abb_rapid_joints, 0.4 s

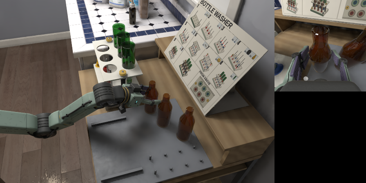R joints -21 42 33 101 5 -83 -29, 943 21 894, 84 23 -50, 26 -97 0, 69. Torso joints 621. Base. Camera 689 -602 1582, 21 68 -70, 96 -28 1
MoveAbsJ [-20.9,41.9,32.9,100.7,5.4,-82.9,-29.1], vmax, fine, tool0;
g_MoveTo 68.5;
Set_torso [620.7];
Set_base [0.0,0.0,0.0];

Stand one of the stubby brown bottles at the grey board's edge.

MoveAbsJ [-21.0,42.0,32.8,100.7,5.3,-82.8,-29.0], vmax, fine, tool0;
g_MoveTo 46.6;
Set_base [-0.1,-0.1,0.0];
